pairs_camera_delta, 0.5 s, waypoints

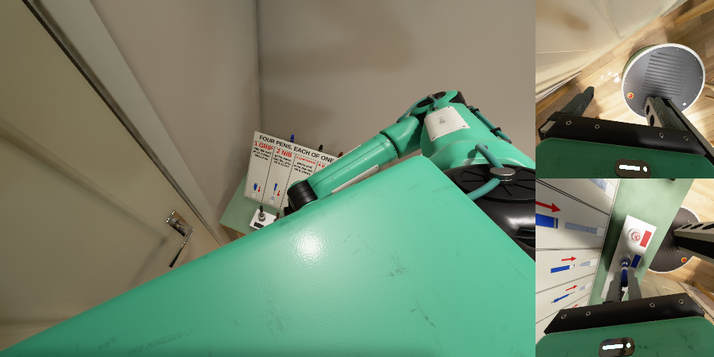R 97 153 780, 0 50 87, 13 86 -49, 11. L -295 588 782, 0 49 87, 90 -38 22, 110. Base. Head -26 60. Camera 1677, 0 -50 -87

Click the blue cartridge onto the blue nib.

R: position x=+0 y=+2 z=+4 grip=-11 | L: position x=+0 y=+0 z=+0 | base forward=+0 left=+0 turn_left=+0.0
